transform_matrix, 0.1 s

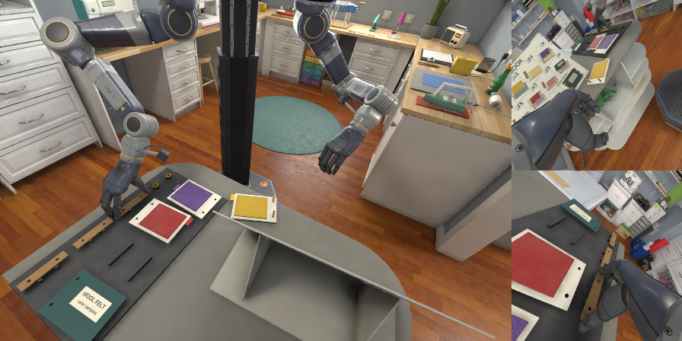R 405 -398 25, 0 0 -100, 73 -68 0, 96, tips 14 -10 124, 21 103 125, 4 103 125, -13 97 122, -27 98 106. L 404 230 104, 0 0 -100, -37 93 0, 41, tips 15 -19 124, 21 -75 125, 4 -74 125, -12 -75 121, -28 -76 109. Base. Camera 901 -167 597, -70 20 -69, 21 97 7
right matrix: 0.682 0.732 0.004 0.405 0.732 -0.682 -0.002 -0.398 0.001 0.005 -1.000 0.025; gripper: 0.096; thumb: 0.014 -0.010 0.124; index: 0.021 0.103 0.125; middle: 0.004 0.103 0.125; ring: -0.013 0.097 0.122; little: -0.027 0.098 0.106
left matrix: -0.929 -0.370 0.003 0.404 -0.370 0.929 0.000 0.230 -0.003 -0.002 -1.000 0.104; gripper: 0.041; thumb: 0.015 -0.019 0.124; index: 0.021 -0.075 0.125; middle: 0.004 -0.074 0.125; ring: -0.012 -0.075 0.121; little: -0.028 -0.076 0.109
base: 0.000 0.000 0.000

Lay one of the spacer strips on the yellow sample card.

right matrix: 0.682 0.732 0.003 0.405 0.732 -0.682 -0.002 -0.397 0.001 0.004 -1.000 0.026; gripper: 0.082; thumb: 0.015 0.000 0.126; index: 0.021 0.099 0.126; middle: 0.004 0.099 0.126; ring: -0.013 0.098 0.122; little: -0.027 0.099 0.105
left gripper: 0.040; index: 0.021 -0.074 0.125
